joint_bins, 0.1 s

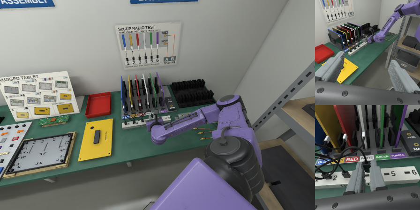R joints 48 70 88 119 -40 92 82, 500 -363 892, 78 -44 -44, -46 -88 6, 16. L joints 149 108 40 127 -14 -76 128, 383 217 1187, 13 -95 -30, -98 -8 -18, 94. Torso joints 819. Base. Head -42 47. Camera 109 -54 1535, 50 -46 -73, -67 -74 0

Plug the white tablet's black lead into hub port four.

127 125 127 123 128 126 131 1 128 128 128 128 128 128 128 255 128 128 128 128 128 128
